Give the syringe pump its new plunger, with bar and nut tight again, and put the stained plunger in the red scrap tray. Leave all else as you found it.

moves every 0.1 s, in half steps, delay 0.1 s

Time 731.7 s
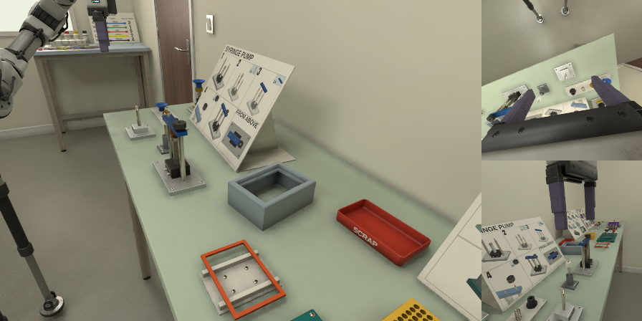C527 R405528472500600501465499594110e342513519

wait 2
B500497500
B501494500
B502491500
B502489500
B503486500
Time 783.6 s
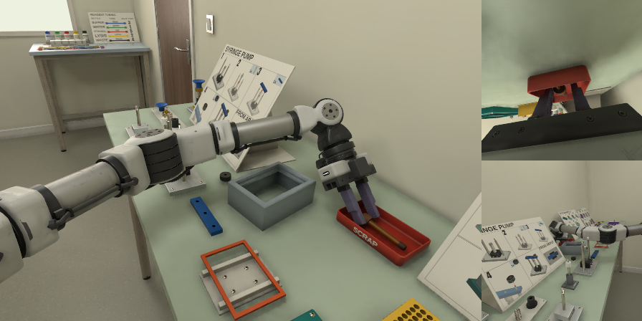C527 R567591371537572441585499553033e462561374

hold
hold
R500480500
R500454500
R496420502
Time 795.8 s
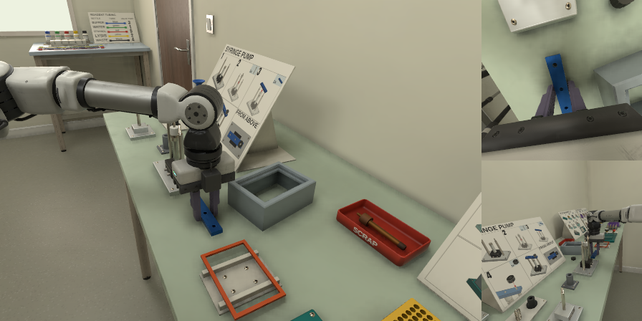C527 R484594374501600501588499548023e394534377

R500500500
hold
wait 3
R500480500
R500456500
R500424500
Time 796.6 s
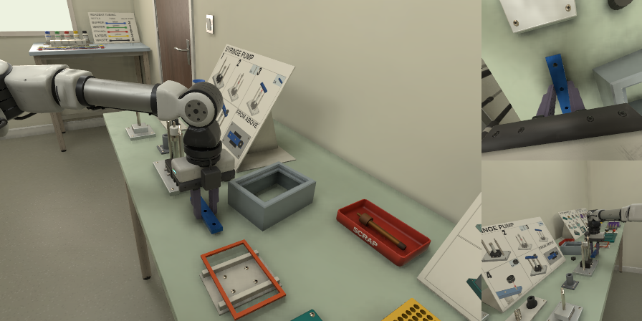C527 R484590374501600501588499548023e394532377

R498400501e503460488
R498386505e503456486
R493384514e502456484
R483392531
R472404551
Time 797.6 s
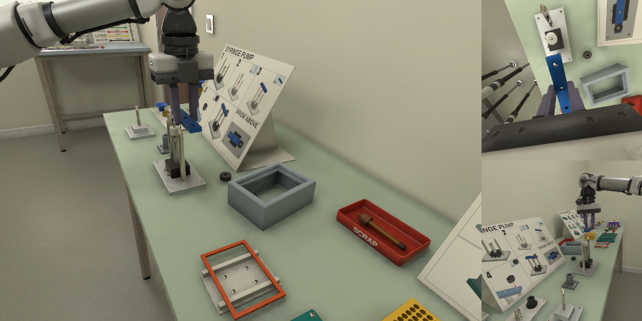C527 R470550400501600500588499548023e389520371

R452500590
R468514562
R484526533
R496524511
hold
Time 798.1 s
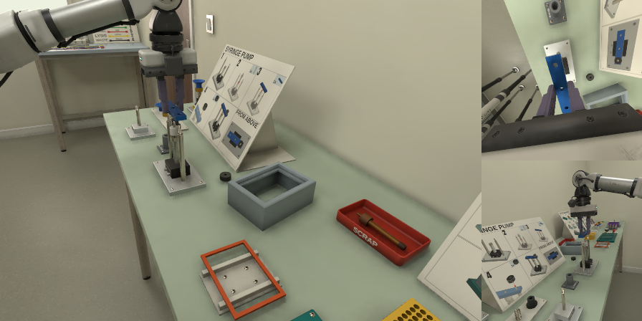C527 R462553413500600500588499548023e388523371

hold
hold
R499508498
R499516498e497514503
R499520498
R502518499
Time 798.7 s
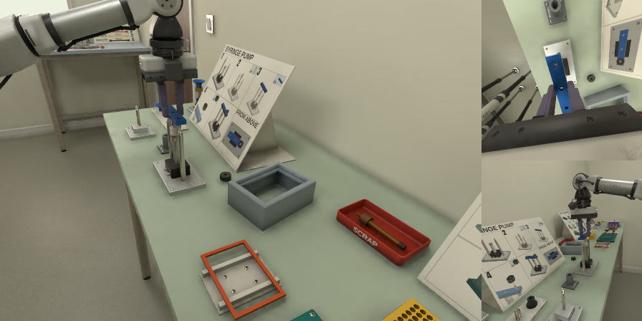C527 R462556413501600501588499548023e387525372

R500518500
R500520500
R500520500
R500516500
hold
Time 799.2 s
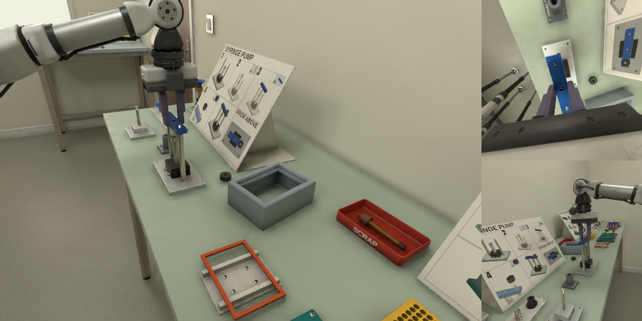C527 R462560413500600501588499548023e386527372

R500502500
R500502500
hold
R500502500500500500515
hold
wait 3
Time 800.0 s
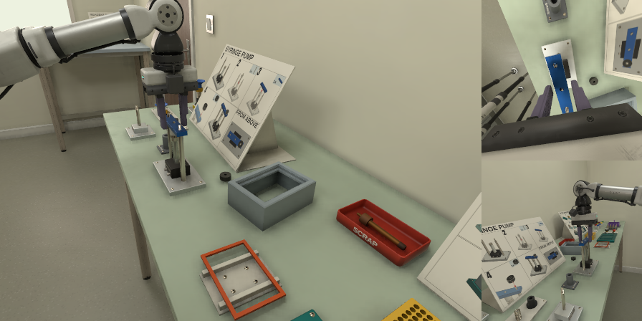C527 R462561413500600501588499548038e386527372

R500500500
R500496500
R500480500
R506460499500498500506
R531452496500488500500
R560460494500476500500
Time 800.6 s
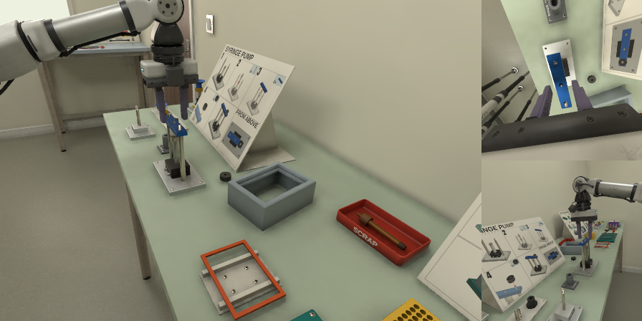C527 R464554413501600501586499551042e389524372

R586502492500468500500
R594548490500464500500
R591580489500466500500
R581592491500470500500
R560600494500476500500
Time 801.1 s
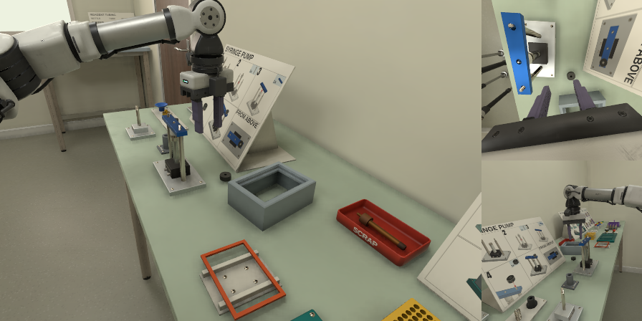C527 R487566411500600500568500574044e405525377

R540602496502484499500
R521582498502492499500
R508556499
R502526499
R500510500
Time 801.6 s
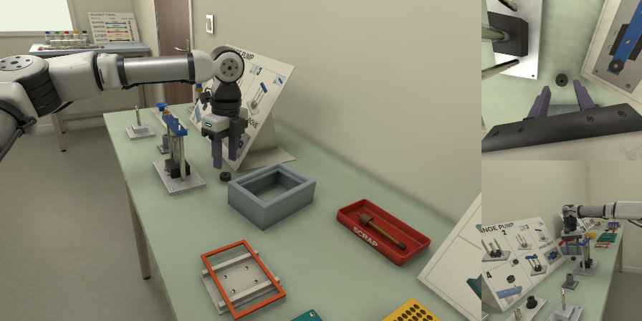C527 R492584410500600501562499579044e408532380

R500500500
hold
R500502500
R500518500e500516504
R502536499
R502542499
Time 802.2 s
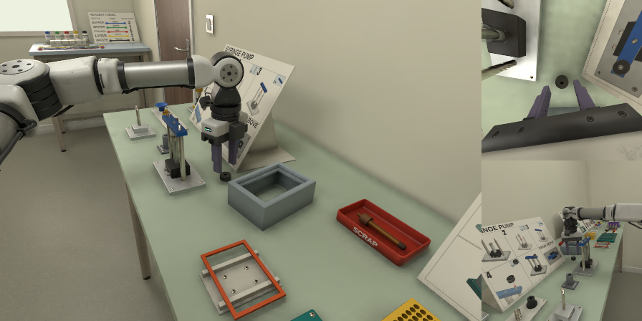C527 R492588410500600501562499579044e408535381

R502536499
R499524498
R500514500
R500506500
hold
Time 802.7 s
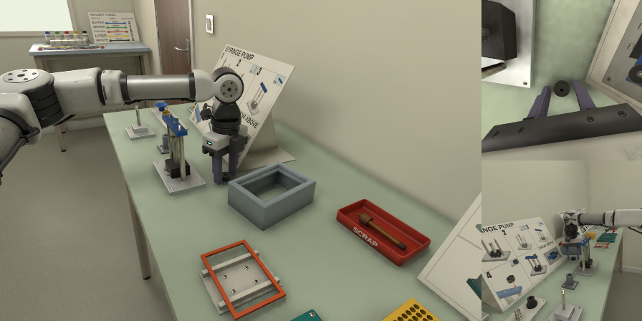C527 R493593410500600501562499579044e407538381

hold
R500500500500500500460
R500500500500500500460
R500500500500500500460
hold
R500500500500500500465
hold
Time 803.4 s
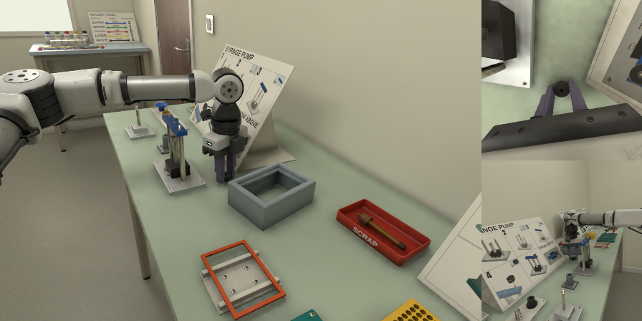C527 R493594410500600501562499579026e407538381

hold
hold
R500478500
R500454500
R496422500500496500500
R488402498500492500500
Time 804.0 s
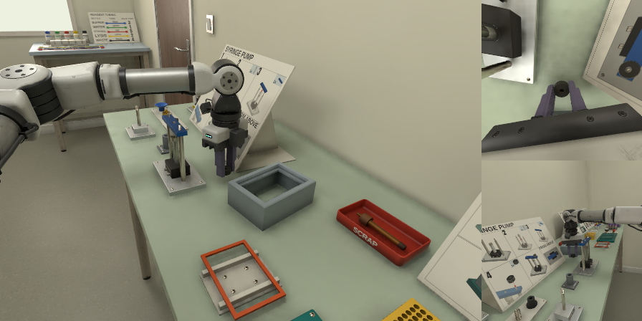C527 R492585410500600501561499579026e408533380

R475390493500484500500
R460390489500474500500
R442396486498462501500e459452474
R429406482498454501500e449470476
R420422480498448501500e439488478
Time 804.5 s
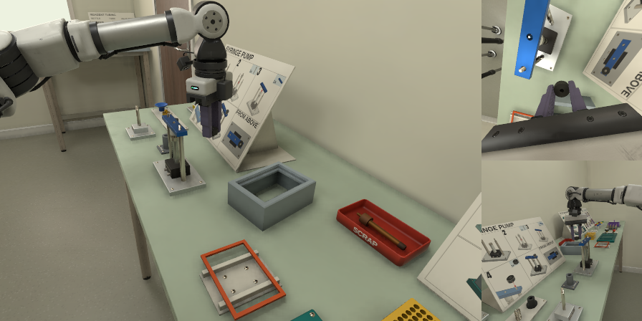C527 R479556406501600501534499594026e399521374

R418442481498446501500e436494477
R437478486498460501500e449502483
R466510491500476500500
R488518497
hold
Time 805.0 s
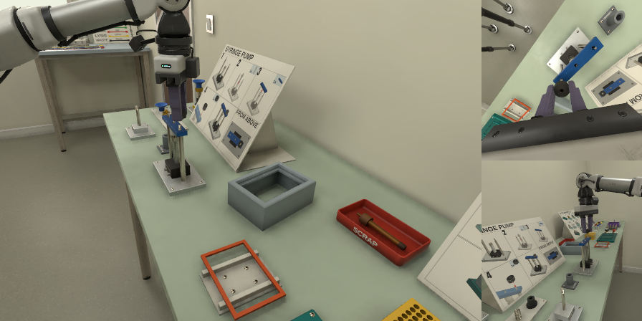C527 R468552403500600501509499600026e388521370

hold
hold
R501508502
R501514502
R500516500
R500514500
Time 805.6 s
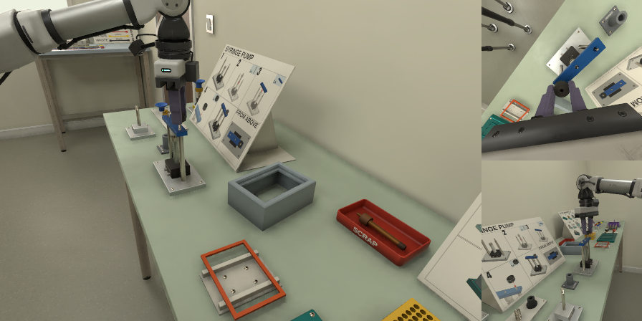C527 R468554403501600501509499600026e388522371

R500514500
R500512500
hold
hold
R500504500500550500500
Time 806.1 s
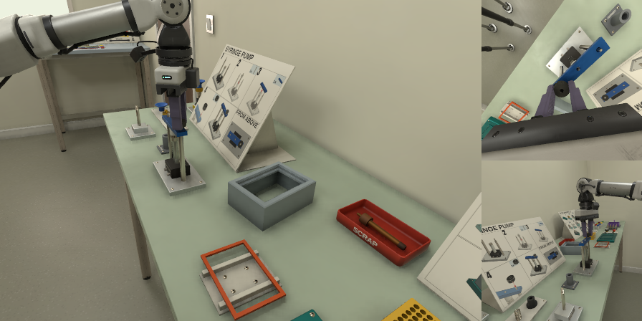C527 R468557403500600501509499600026e387523371

R500504500500600500500
R500504500500624500500e501514506
R500504500500626500500
R500504500500626500500e499496498
R500504500500626500500
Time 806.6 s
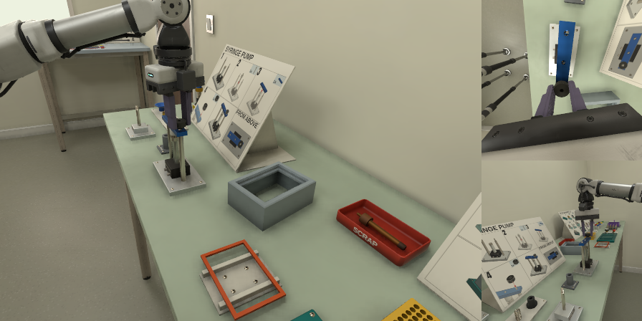C527 R467557403501600501583499555026e388526372

R500504500500626500500e499496498
R500504500500626500500e501502502
R500504500500626500500e497494497
R500504500500626500500e500502500
R500504500502626499500e498504501
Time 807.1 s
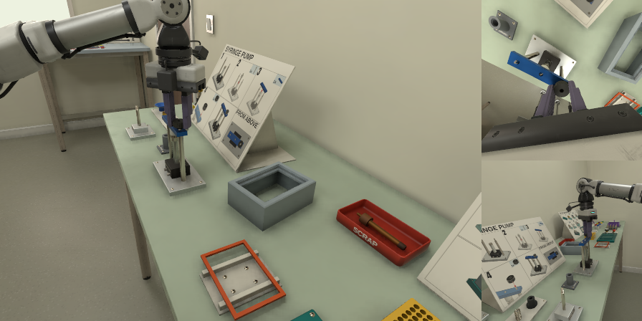C527 R467557403500600500580500440026e387525372

R500504500500628500500e498504501
R500504500500628500500e497500499
R498504501500626500500e500500500
R500504500500626500500e502508504
R500504500502626499500e500500500
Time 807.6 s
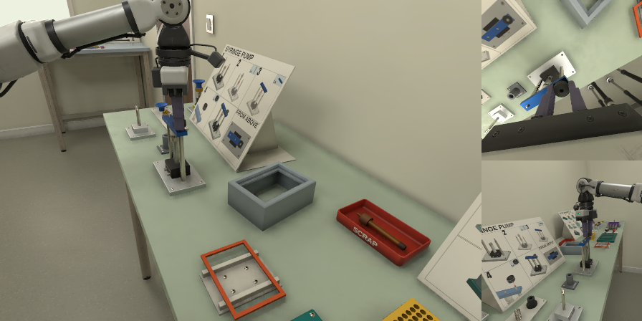C527 R467557403500600500492500400026e388526373

R500504500500626500500e501504502
R500504500500626500500e499496498
R500504500502628499500
R500504500502628499500e499496498
R500504500500626500500
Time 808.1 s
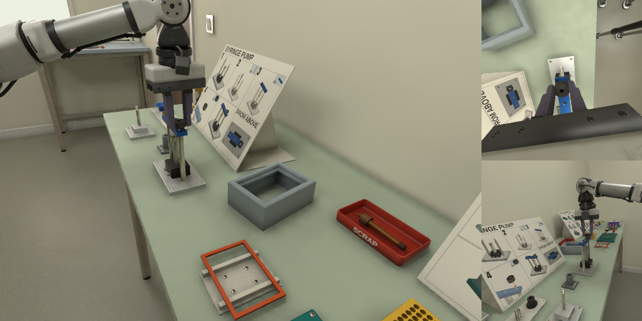C527 R467557403500600501403500475026e388526373

R500504500500626500500e498492496
R500504500500626500500
R500504500502618499510e501514506
R500504500500576500507
R500504500500532500500
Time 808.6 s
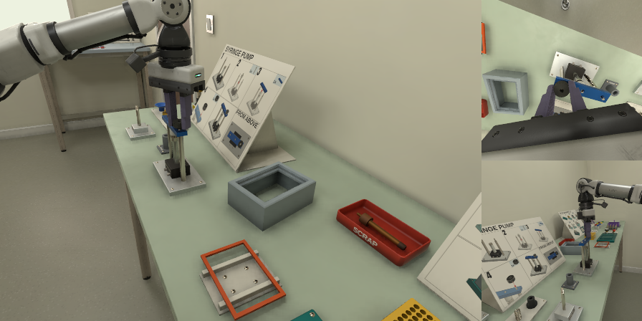C527 R467557403500600501424500564029e388528373

hold
R500498500500492500500
R500498500500450500500
R500500500500404500500
R498500501500380500500
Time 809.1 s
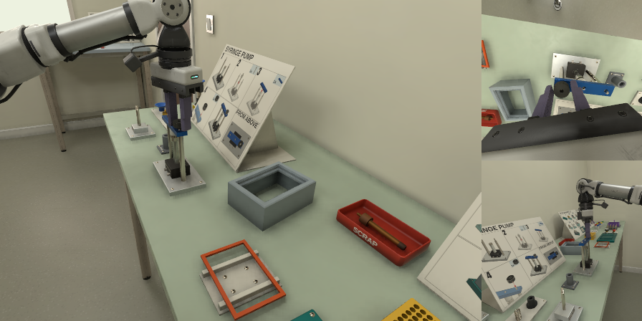C527 R467557403500600501409500541033e387526372

R500498500500376500500
R500498500500374500500e499482492
R500500500500374500500e498492494
R500500500500374500500e498504501
R500500500500376500500e499498498
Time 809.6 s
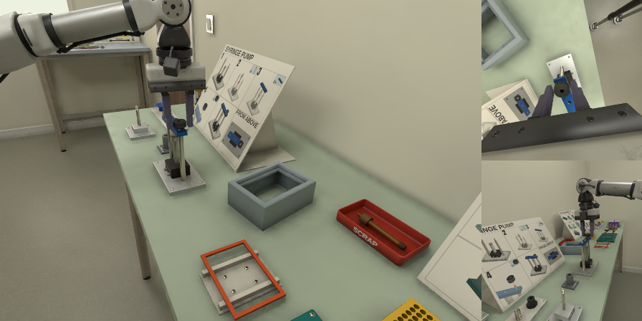C527 R467557403500600501424500435033e387521370

R500500500500376500500e498504501
R498500501500374500500e499498498
R500500500500374500500e498502501
R500498500500376500500e499498498
R500500500500376500500e498504501
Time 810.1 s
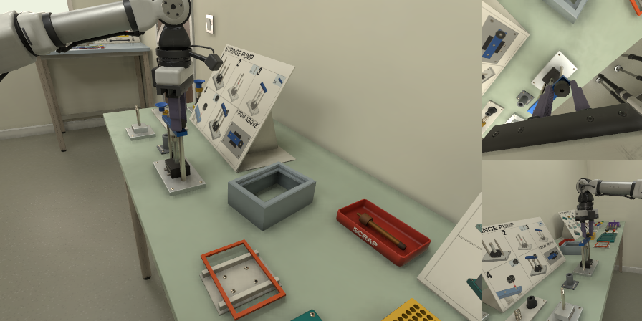C527 R467557403500600500514500401033e387521370

R500500500500374500500e499498498
R500500500500374500500e498502501
R500500500502376499500e499498498
R500500500500376500500e498502501
R500498500500374500500e499496498
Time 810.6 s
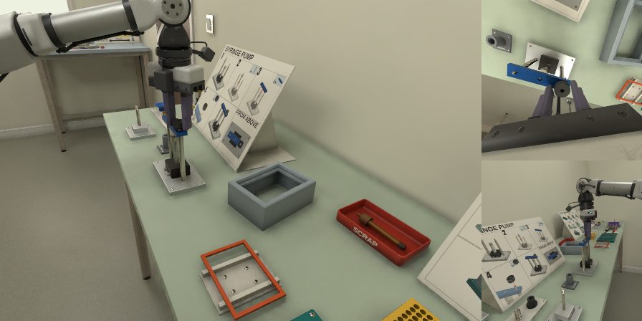C527 R467557403500600501595500469033e387521370

R500498500500374500500e500500500
R500500500500376500500e499498498
R500500500500376500500e500502500
R500500500500374500500e500502500
R502500499500374500500e500500500
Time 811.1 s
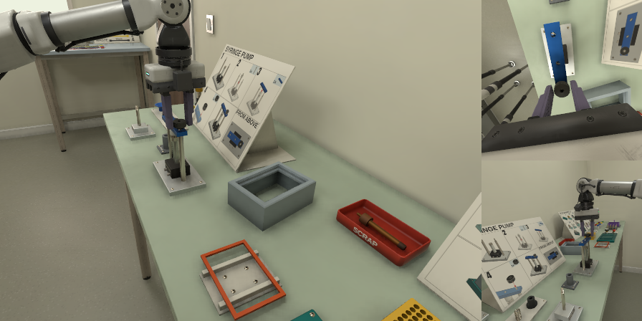C527 R467557403500600501569499572033e387521370

R500500500500384500467e501500502
R500500500500426500500
R500500500500470500500e499506503
hold
hold
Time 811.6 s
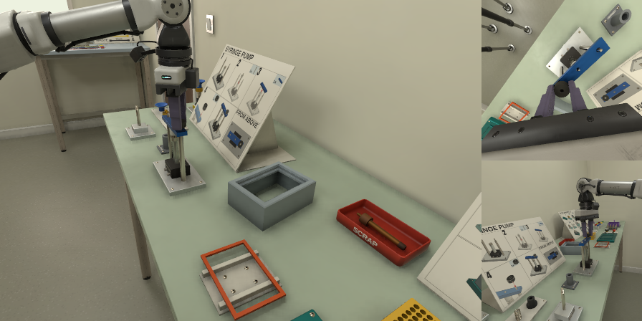C527 R467557403500600501509499600026e387522370

hold
R500500500500550500500
R500500500500600500500
R500500500500624500500e502524510
R500500500500624500500e502510504
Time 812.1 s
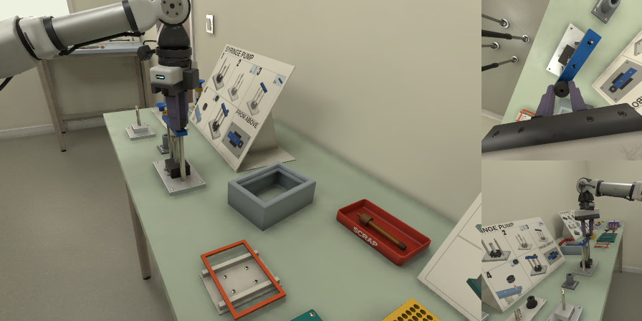C527 R467557403500600501551499586026e387525372

R500500500500624500500e500500500
R500500500500626500500e500498500
R500500500500626500500
R500500500500626500500e500500500
R499500498500624500500e499498498
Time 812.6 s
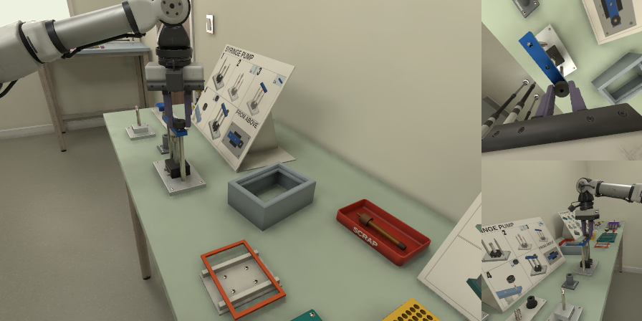C527 R467557403500600501600500491026e388526373

R499500498500624500500e498490494
R499500498500626500500
R500500500500626500500e499498498
R498500501500626500500
R498500501502624499500e496492495
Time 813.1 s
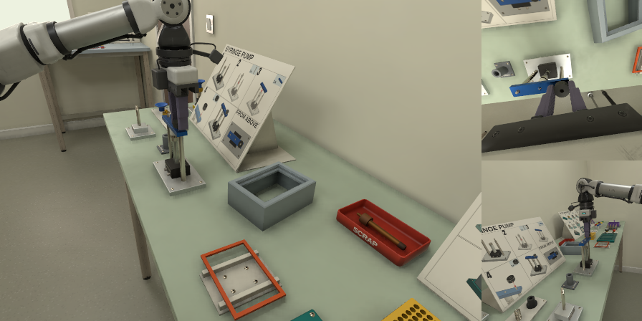C527 R468557403500600500535500406026e388526373

R498500501500624500500
R498500501500626500500e499496498
R498500501502626499500e497500499
R498500501502624499500e497494497
R498500501502624499500e500500500
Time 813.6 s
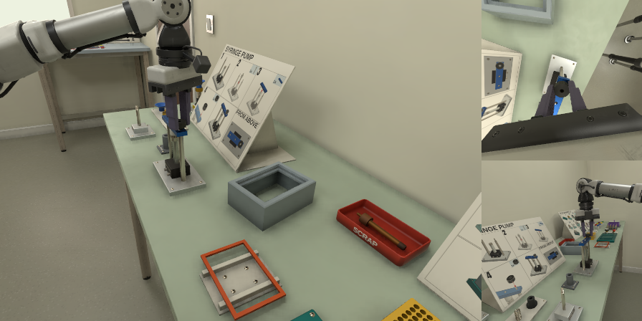C527 R468557403500600500431500428026e388526372

R498500501502626499500e501504502
R498500501502626499500e500500500
R498500501502626499500e498502501
R499500503502624499500e499496498
R501500502500616500510
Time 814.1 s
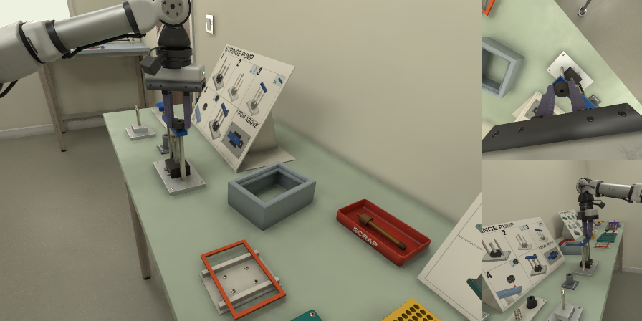C527 R467557403500600501405500531026e388526372

R501500502500576500508
hold
R500500500
R500500500500492500500
R500500500500450500500e493480490
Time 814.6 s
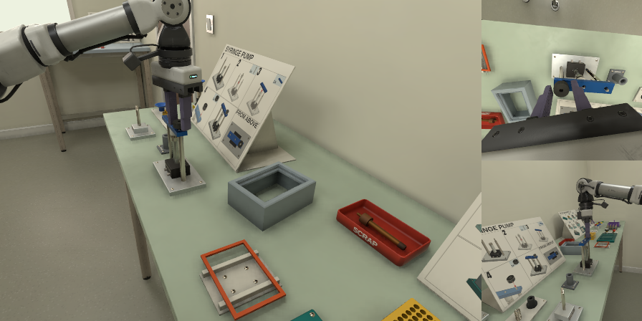C527 R467557403500600501427499568035e388527373

R500500500500404500500
R499500498500380500500
R500500500500376500500e496482491
R500500500500376500500e498490494
R500500500500374500500e497502499
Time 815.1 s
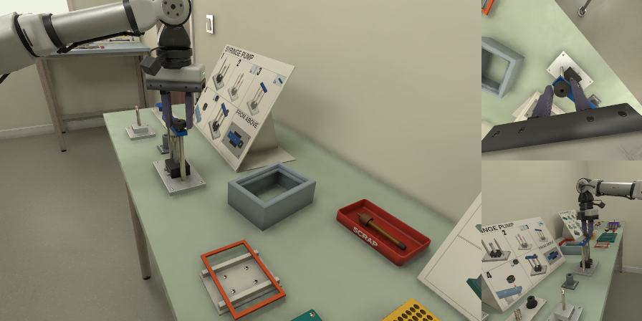C527 R467557403500600501401500486034e387521370

R498500501500374500500e497498497
R500500500500376500500e498504501
R500500500500376500500e497498499
R500500500500374500500e498504501
R500500500500374500500e499498498
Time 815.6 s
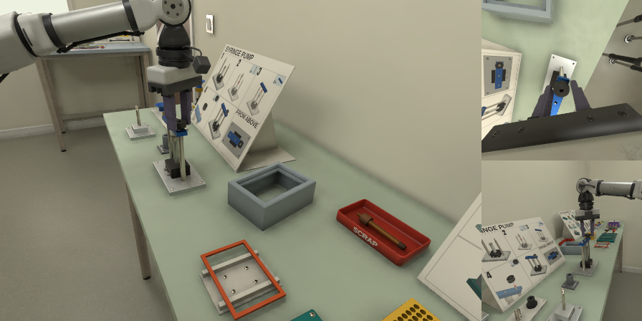C527 R467557403500600500469500405034e387521370

R500500500500376500500e498504501
R500500500502376499500e499496498
R500500500502374499500e498502501
R500500500500374500500e499498498
R500500500499376498500e501502502
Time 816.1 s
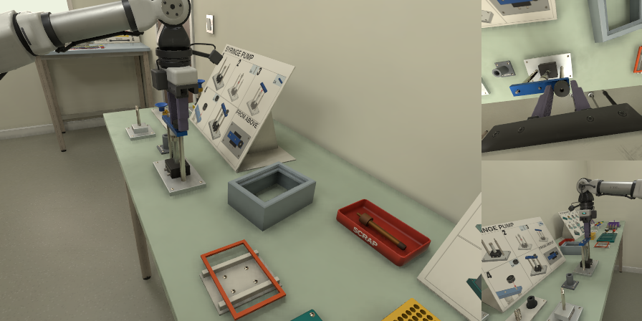C527 R467557403500600501573501431034e387521370

R500500500500376500500e499498498
R500500500500374500500e501502502
R500500500500374500500e501496497
R500500500500376500500e500502500
R500500500500376500500e500502500
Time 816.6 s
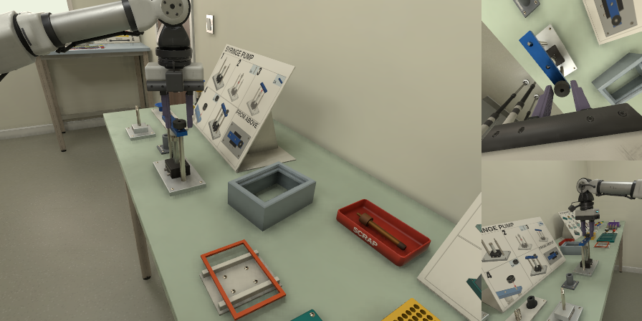C527 R467557403500600501594500535034e387521370

R502500499499374498500e502504504
R500500500500374500500e500498500
R500500500500384500466e499496498
R500500500500426500500
R500500500500470500500
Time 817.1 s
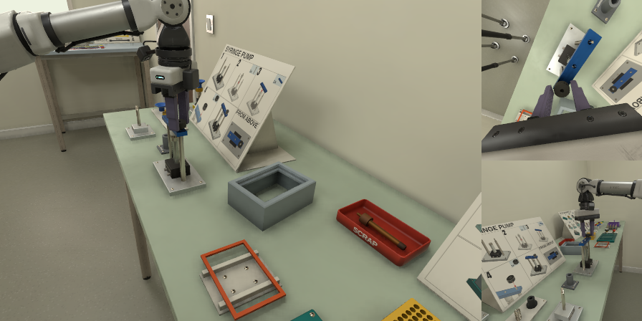C527 R467557403500600501514499599033e387521370

hold
hold
hold
R500500500500550500500
R500500500500600500500
